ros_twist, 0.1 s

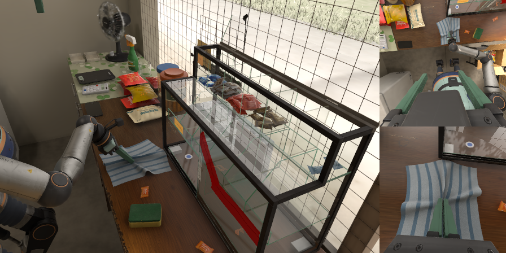R 526 -25 796, 57 -1 -82, 0 -100 1, 2. L 342 63 1341, 0 0 -100, 0 -100 0, 80. Camera 361 -862 1484, 37 75 -54, 90 -43 3

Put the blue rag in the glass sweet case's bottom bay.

right_twist: {linear: {x: 0.005, y: 0.005, z: 0.069}, angular: {x: -0.02, y: -0.10, z: 0.00}}
right_gripper: {position: 0.005}
left_twist: {linear: {x: 0.000, y: 0.000, z: 0.000}, angular: {x: 0.00, y: 0.00, z: 0.00}}
left_gripper: {position: 0.080}
